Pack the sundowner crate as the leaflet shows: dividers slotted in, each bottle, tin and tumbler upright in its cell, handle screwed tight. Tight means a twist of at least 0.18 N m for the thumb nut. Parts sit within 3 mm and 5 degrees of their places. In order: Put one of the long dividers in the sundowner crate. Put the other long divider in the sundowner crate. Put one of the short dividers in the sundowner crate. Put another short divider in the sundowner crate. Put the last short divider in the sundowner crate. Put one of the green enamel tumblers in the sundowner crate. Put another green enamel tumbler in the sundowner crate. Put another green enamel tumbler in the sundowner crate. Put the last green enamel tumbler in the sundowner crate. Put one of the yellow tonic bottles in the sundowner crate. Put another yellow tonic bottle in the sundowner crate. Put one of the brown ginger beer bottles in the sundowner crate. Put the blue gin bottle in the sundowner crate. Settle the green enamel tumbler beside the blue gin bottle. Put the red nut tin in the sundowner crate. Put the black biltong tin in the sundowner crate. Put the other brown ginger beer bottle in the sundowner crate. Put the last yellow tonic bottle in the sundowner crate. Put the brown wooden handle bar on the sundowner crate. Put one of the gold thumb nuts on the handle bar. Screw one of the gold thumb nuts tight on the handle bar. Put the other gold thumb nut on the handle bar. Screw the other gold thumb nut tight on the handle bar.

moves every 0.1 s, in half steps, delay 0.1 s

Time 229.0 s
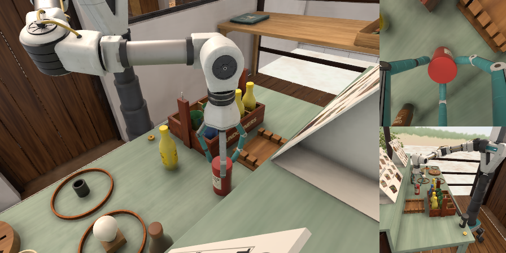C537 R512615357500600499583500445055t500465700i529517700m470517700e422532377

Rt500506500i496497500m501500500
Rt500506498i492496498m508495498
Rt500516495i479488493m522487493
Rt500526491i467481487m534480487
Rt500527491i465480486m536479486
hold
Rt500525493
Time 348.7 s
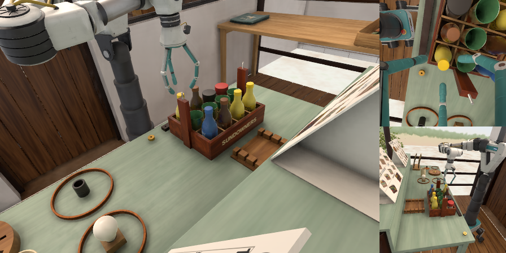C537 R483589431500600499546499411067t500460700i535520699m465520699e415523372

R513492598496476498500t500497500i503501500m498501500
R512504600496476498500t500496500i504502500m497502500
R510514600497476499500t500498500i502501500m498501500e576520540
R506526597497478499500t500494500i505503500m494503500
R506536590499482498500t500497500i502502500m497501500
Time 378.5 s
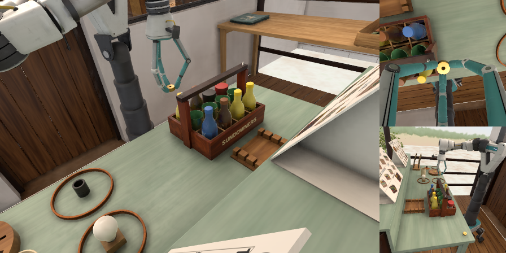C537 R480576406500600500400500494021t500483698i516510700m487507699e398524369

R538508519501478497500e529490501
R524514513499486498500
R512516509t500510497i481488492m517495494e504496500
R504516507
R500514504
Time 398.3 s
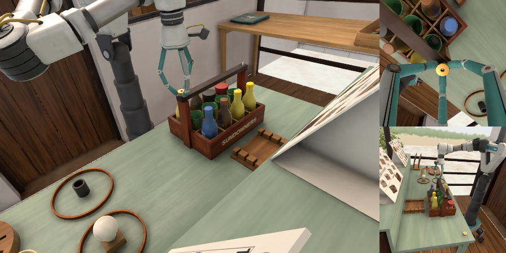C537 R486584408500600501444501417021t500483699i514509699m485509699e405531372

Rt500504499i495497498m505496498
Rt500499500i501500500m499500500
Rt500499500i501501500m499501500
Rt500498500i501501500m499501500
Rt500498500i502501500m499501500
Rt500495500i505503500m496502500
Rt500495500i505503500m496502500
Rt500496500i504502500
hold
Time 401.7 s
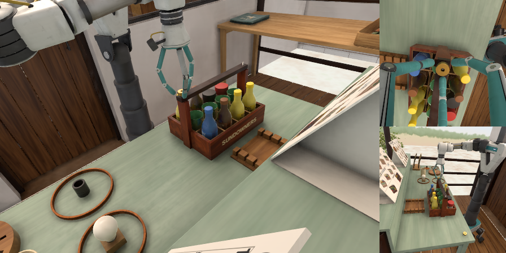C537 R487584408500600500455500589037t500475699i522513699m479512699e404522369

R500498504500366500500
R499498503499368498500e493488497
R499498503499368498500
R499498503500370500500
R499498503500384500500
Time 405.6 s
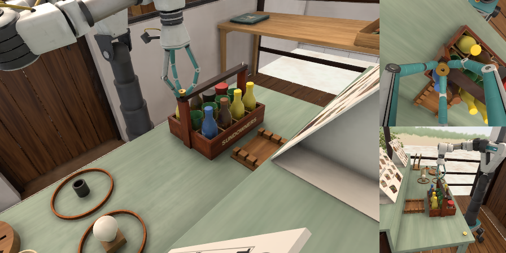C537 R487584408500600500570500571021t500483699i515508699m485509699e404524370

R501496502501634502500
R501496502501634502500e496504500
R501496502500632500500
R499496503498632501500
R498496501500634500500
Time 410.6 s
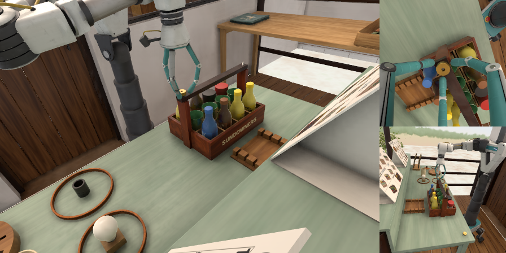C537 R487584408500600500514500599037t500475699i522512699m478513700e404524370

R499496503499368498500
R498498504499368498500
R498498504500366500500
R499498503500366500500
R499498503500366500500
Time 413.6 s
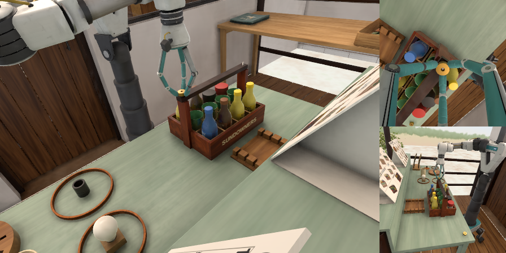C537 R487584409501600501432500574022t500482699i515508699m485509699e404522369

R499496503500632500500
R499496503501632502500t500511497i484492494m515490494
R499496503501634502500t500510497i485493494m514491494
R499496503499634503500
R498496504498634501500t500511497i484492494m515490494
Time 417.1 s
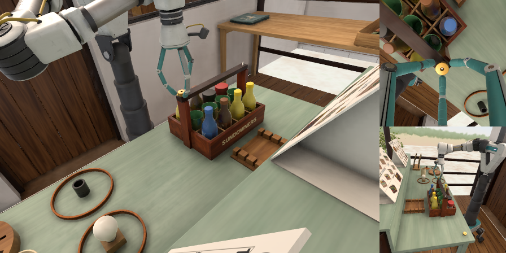C537 R486584408500600501444501417035t500475699i520511699m479511700e405531372

R500498504500496500500i501501500
R500498504500474500500
R500498504500444500500
R499498503500412500500
R499498503500388500500
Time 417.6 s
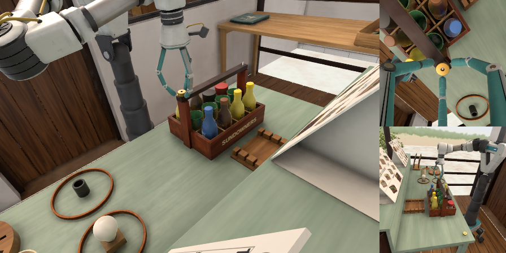C537 R486584408500600501462501408038t500474699i522513700m478512700e405531372

R499498503499374498500
R499498503499368498500e492482495
R499496503499366498500
R499496503500366500500
R498498504500368500500
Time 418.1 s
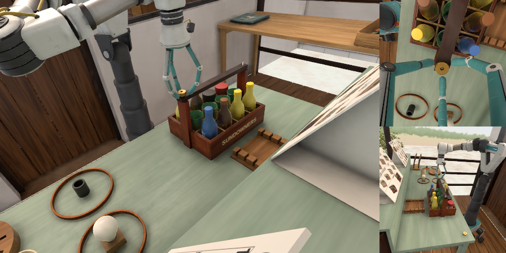C537 R486584408500600500554500416038t500474699i522513700m478512700e405528371

R498498504500368500500
R499496506500368500500
R500498504500366500500
R500498504500366500500
R499498503499366498500e492484495
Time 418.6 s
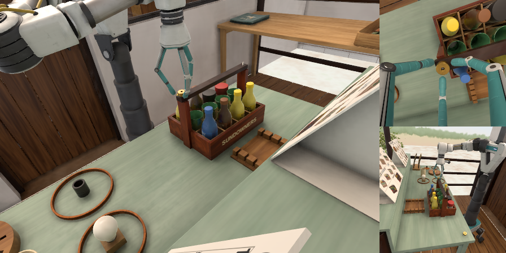C537 R487584407500600500600500501038t500474699i522513700m478512700e405526370

R498498504499368498500
R498498504499368498500
R499498503500368500500
R499498503500366500500
R499498503500366500500
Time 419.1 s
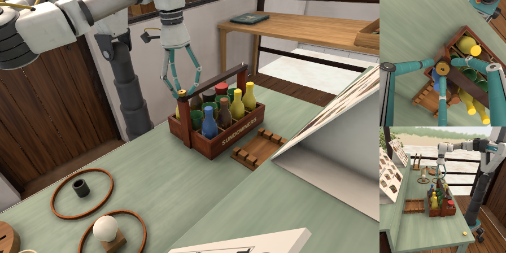C537 R487584408500600500560500580038t500474699i522513700m478512700e404524370

R498498504500366500500
R499496503499368498500
R499496503499368498500
R499496503499368498500e495486496
R499498506500366500500
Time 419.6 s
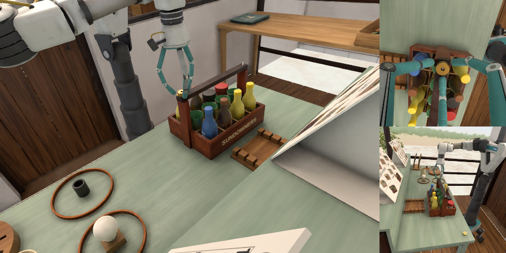C537 R487584408500600501455500589038t500474699i522513700m478512700e404523369

R500498504500366500500
R500498504500366500500
R499498503499368498500
R499498503499370498500
R499498503500386500500
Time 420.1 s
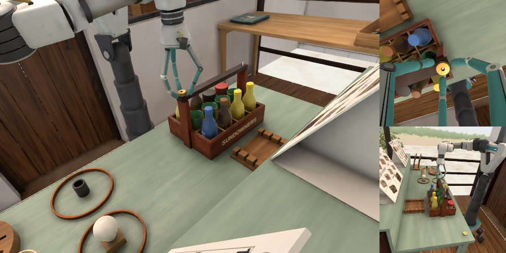C537 R487584409500600501400500509038t500474699i522513700m478512700e405521369

R499498503500406500500e493488497
R499496503500442500500
R499496503500472500500
hold
hold
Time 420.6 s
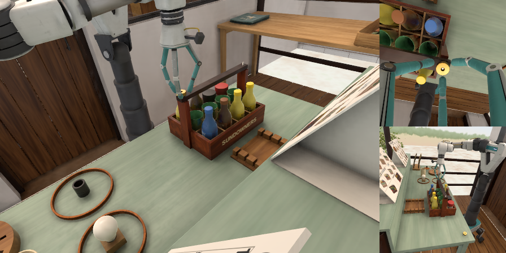C537 R486584409500600501410500457038t500474699i522513700m478512700e405519369

hold
Rt500502500i498499500m503498500
Rt500505500i496497500m505497500
Rm505497500
Rt500504500i496498500m505497500
Rt500504500i495498500m505497500
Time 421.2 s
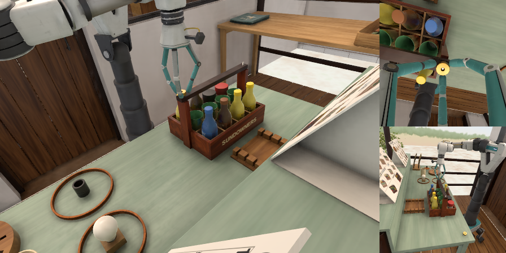C537 R486584409500600501410500457028t500479699i518510699m483510700e405519369

Rt500504500m501500499
Rt500504500i499500500
Rt500503499i495497498m507496497
Rt500508497i488493495m516491495
Rt500511496i484490494m519489494
R499498503499504498500m517490494
R499498503499528498500i485492495
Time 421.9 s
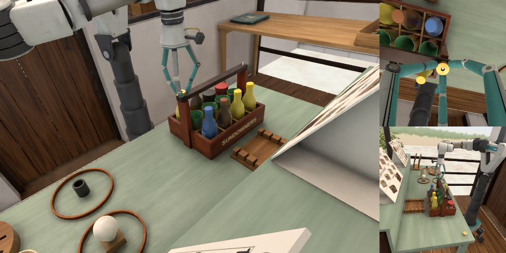C537 R486584409500600501410500457022t500483699i515509699m485509699e405519369

R499496503500556500500
R499496503500590500500
R501498502500614500500
R499496503500628500500
R499496503500634500500
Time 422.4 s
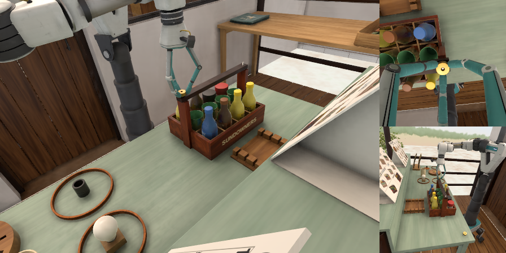C537 R487584409500600501400500503022t500483699i515509699m485509699e404520369

R499498503500636500500m515489495
R499498503500636500500e496504500
R499498503500636500500t500512496i483491493m517488493
R499498503501636502500t500511496i484492494m516489493
R499498503501636502500t500513495i482491493m518487492
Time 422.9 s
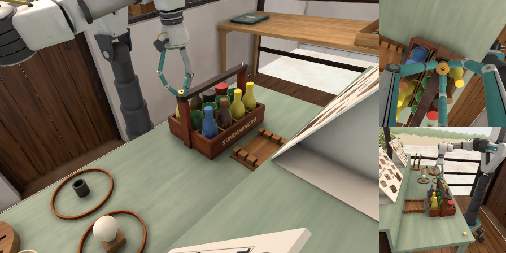C537 R487584409501600501442500581022t500483699i515509699m485509700e404522369

R498498501499636503500t500515495i480490492m520486492
R498498501498634501500t500513496i482491493m518488493
R498498501498632501500t500510497i485493494m515489494e496504500
R497498502500616500500
R497498502500596500500
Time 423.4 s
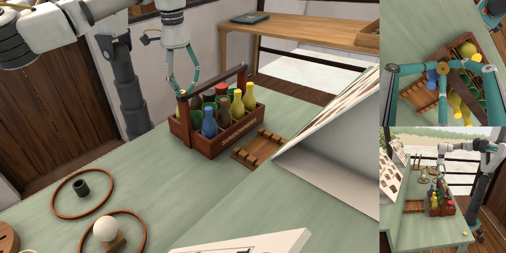C537 R487584408500600500548500588021t500483698i515509699m485509700e405524370

R498498504500560500500t500511497i483492494m516489494
Rt500512496i481491493m518487493
Rt500514496i478490492m520486492
Rt500515495i477490491m521486491
hold
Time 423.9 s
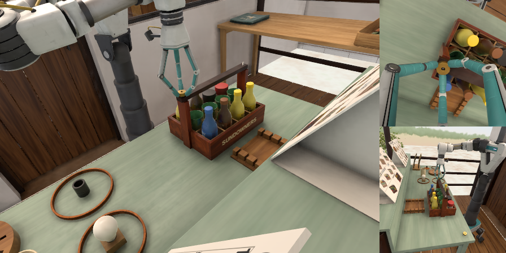C537 R487584407500600500581500558021t500483698i516508699m486508700e404525370

R498496504500504500500
R499496503500526500500
R499496503500554500500
R499496503501586502500
R498496504501608502500
R499496506500622500500
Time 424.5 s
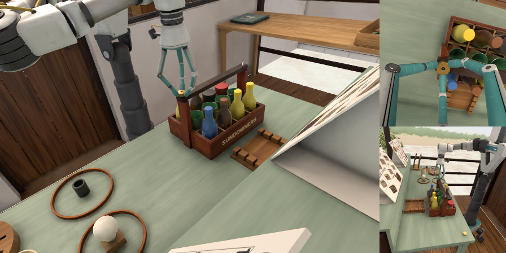C537 R487584407500600500594500534021t500484698i516508699m486508699e404525370

R499496506498626501500i476492491e496504500
R499496506500628500500i475493491m518485492
R500496504500628500500
R501496506500628500500i474495491m517483492
R501496506500628500500
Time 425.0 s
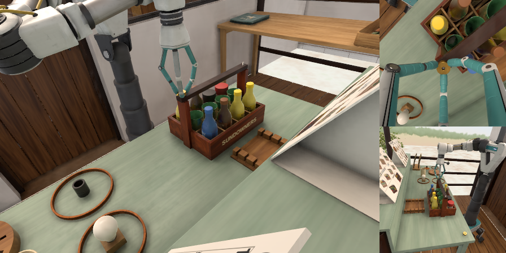C537 R486584407500600500588500453021t500484698i517506699m488510699e404527371

R503496505500628500500i472497491m515483492
R502496503500630500500
R500498500500630500500i473502492m516478491e494504501
R498498501500626500500i473507492m514473491
R497498499498612501500t501514496i474508493m511470491
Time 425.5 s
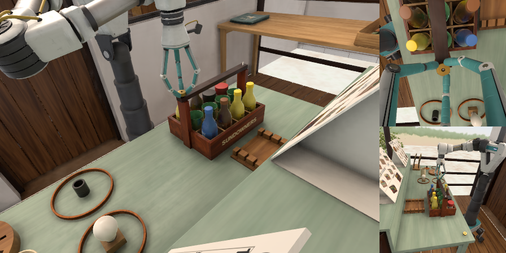C537 R486584409500600501501501400020t500485698i516500698m490516699e405530372

R496498500498592501500
R492496502500558500500t501513496i479512495
R490496504500528500500
Rt501514495i481515496m508467491
Rt500513496i484504495m513478492
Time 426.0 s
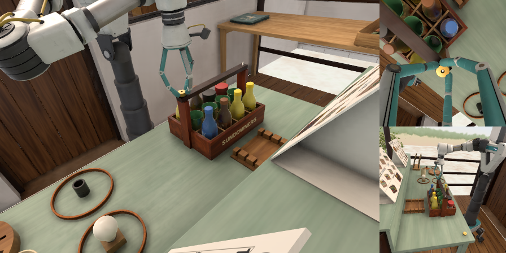C537 R487584408500600501444501417018t500485698i511493697m495518699e405531372

hold
Ri485502495m514481492
Rt500507497i491506497m506484495
Rt500497500i502513501m493492499
Rt500491501i510518503m484497501
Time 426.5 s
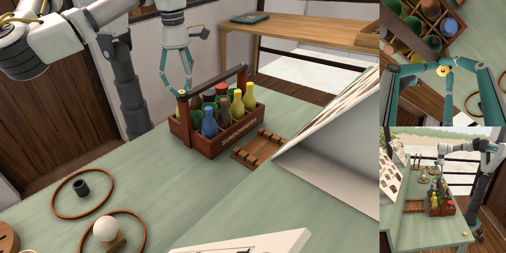C537 R487584409500600501443501418020t500484698i512492696m497518698e405531372

Rt500490502i511520504m482498502
Rt500492501i510514502m483497502
Rt500497501i503507501m493498501
Ri499502500m498497500
R500498504500496500500t500501500m501499500
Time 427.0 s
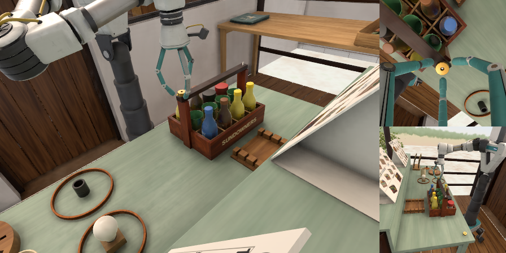C537 R486584408500600501443501418042t500473700i524514700m477514700e405531372

R499498506500474500500i498498500
R500498504500446500500i499499500m501500500
R499498503500414500500
R499498503500392500500
R499498503500380500500
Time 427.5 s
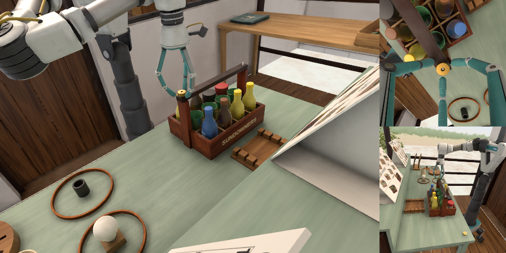C537 R486584408500600501476501403038t500474700i522513700m478513699e405531372

R499496503500376500500
R499498503500374500500e493482493
R499498503499376498500
R499496503499390498500
R499498503500412500500
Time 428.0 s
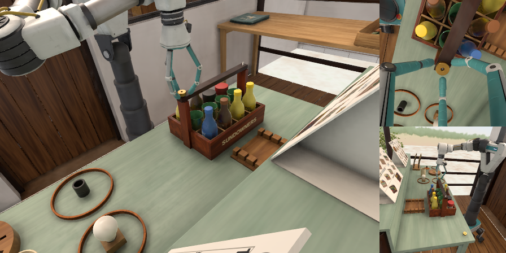C537 R486584408500600500564500423038t500474700i522513700m478513699e405528371

R499498503500444500500
hold
hold
R499496503
hold
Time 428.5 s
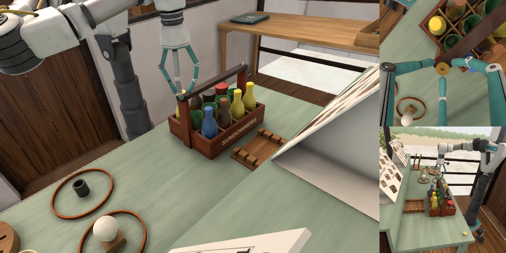C537 R486584407500600500585500448038t500474700i522513700m478513699e405527371

Rt500503500i497498500m502499500
Rt500505500i495497500m504498500
Rt500505500m504498500
Rt500505500i495497500m504498500
Rt500505500i495497500m504498500
Rt500505500m504498500
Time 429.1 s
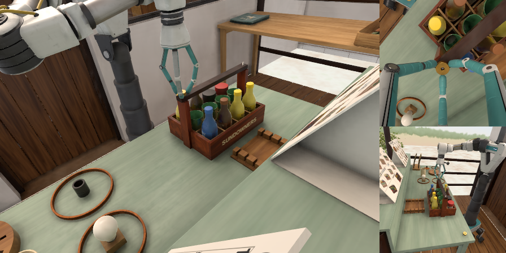C537 R486584407500600500585500448026t500481700i516510700m483510699e405527371

Rt500500499i500500499m504497500
Rt500502499i497498499m501499500
Rt500512496i485490494m513492495
Rt500521493i474485489m522487490
Rt500521493i474484489m523486490
hold
R499498503500502500500i476484489m522486490
R499496503500510500500
R499496503500518500500
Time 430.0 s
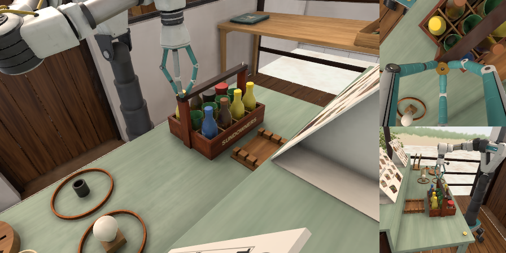C537 R486584407500600500585500448020t500483699i514509699m486509699e405527371

R500496504500526500500
R500496504500526500500
R500496504500518500500t500523492i472483487m524482488
R500496504500510500500t500525491i468482485m526479487
Rt500528489i464481483m528477485
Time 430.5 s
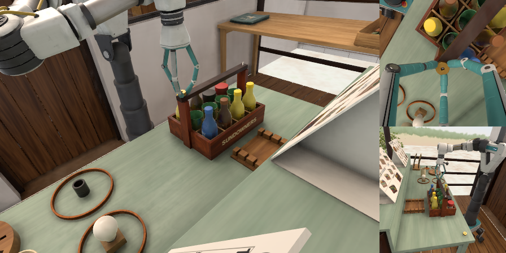C537 R486584407500600501576501435020t500483699i515507699m488510699e405527371

hold
Ri464482482
R499496506500502500500m527476484
R499496506500514500500
R499496506500524500500
R500496507500522500500i463483483m526474485
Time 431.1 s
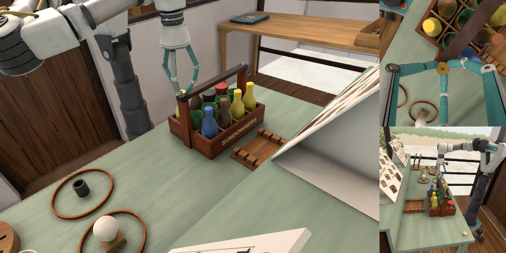C537 R486584407500600501574501432020t500483699i515507699m489510698e405528371

hold
Ri462485483m524472485
hold
Rm523471484
R501496506500504500500
R499496506500516500500i461486482m523469484
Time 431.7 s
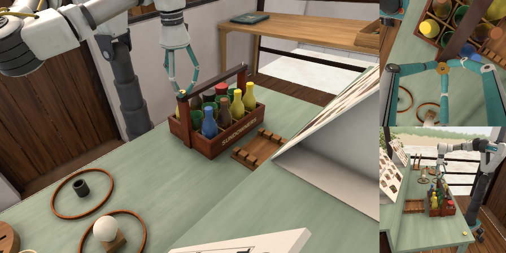C537 R486584407500600501567501426020t500483699i516506699m489511698e405528371

R499496506500526500500
R499496506498524501500
Rt501528489i461487482m522468484
hold
Rt501528489i460488482m521467484
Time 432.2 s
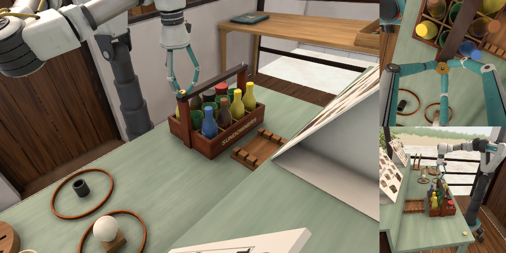C537 R486584407499600500558501418020t500483699i516506699m489511698e405528371

hold
R499496506499504498500t501528489i460489482m521466484
R499496506499514498500
R499496506500526500500
R500496504500532500500t501527489m521465483
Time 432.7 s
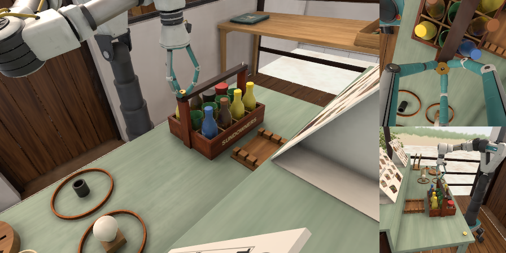C537 R486584408500600500556500417020t500483699i515507699m488510699e405528371

R500496504500534500500t501527489
R500496504500524500500t501528489m521464483
R499496506500514500500t501528489
Rt501528489i461489482m520464483
Rt501528489
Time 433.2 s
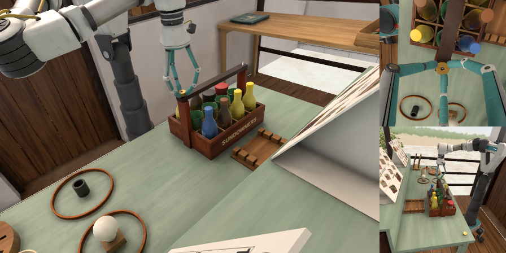C537 R486584408500600500540500408020t500483699i515507699m488510699e405529371

Rt501528489
R500496504500506500500t501528490i461489483
R500496504500516500500t501528490
R500496504500528500500t501528489
R500496504500538500500t501528489
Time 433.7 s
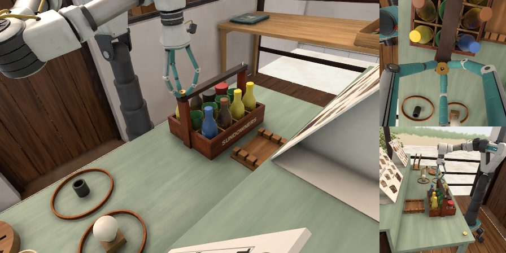C537 R486584408500600500537501407020t500483699i514508699m488510699e405529371

R500496504500542500500t501528489i462488483
R500496504500542500500t502528489e493496497
R499496506500538500500t502528489m520464483
R500496504500526500500t502528489
Rt502528489
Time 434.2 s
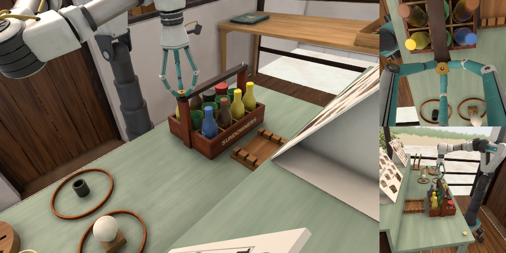C537 R486584408500600501509501400020t500483698i514509699m485502698e405529371

R499496498t501524491i463483482m525505492
R490496495498504501500t500522492i469480484m524508494
Ri473478484
R483496492
Rt500514495i480482489m515497494
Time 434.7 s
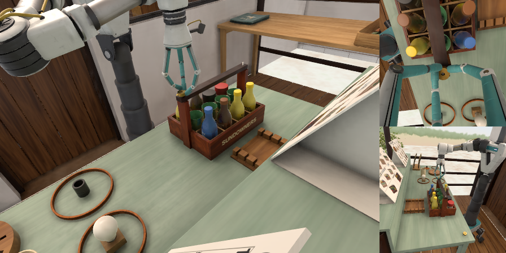C537 R488584410501600501505501400012t500492696i506512698m492486692e405529371

Rt500505498i493495497m506501498
Rt500499500i500501500m500501500
Ri501502500m499502500
Rt500500499m499502500
Rt500500499i500502499m499503500
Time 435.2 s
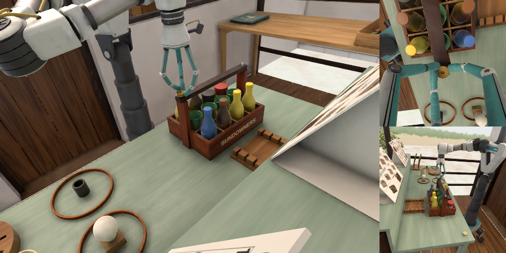C537 R487584409501600501504501400018t500487697i509513699m490485692e404529371

Rt500497499i505503499m495508502
Rt500487501i513503500m486513505
Rt500479502i519504501m480528507
Ri513501501m477532508
Rt500495501m487526503
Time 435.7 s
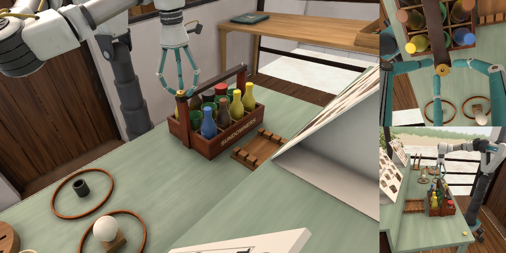C537 R486584408500600501504501400046t500468699i525517699m474506698e404529371

Ri501499500m500506501
Rm505498500
Rm506495500
hold
hold
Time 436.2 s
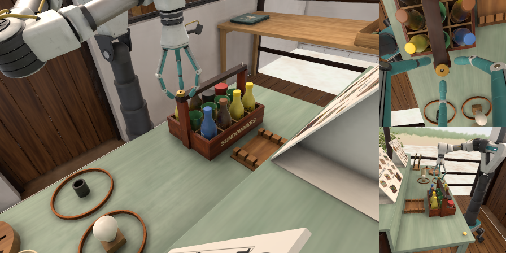C537 R486584408500600501504501400053t500467699i528517699m471517700e405529371

R500490504
R500484504
R499472503
R499466503e499474494
R501462506500498500500e502462492
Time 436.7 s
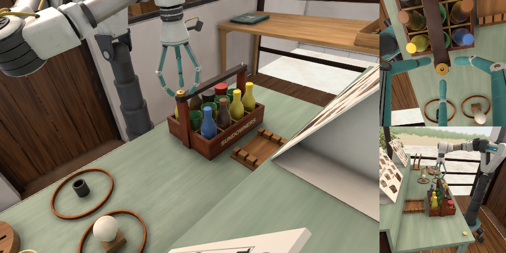C537 R486581408500600501505501400052t500467699i528517699m472517700e405528371

R506464513500496500500
R517472532500484500500e527474498
R529484550500470500500m501499500e546474502
R539490563500460500500t500501500i500499500m500499500
R543496570500456500500
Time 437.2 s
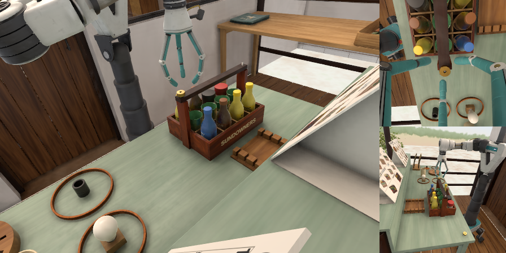C537 R490576413500600500516500401052t500468699i528517699m472516700e410522370

R544498572500456500500e565492519
R544498572500456500500i499500500m502499500e565476519
R543496574500458500500m501500500
R543496577500458500500
R544498579501456497500
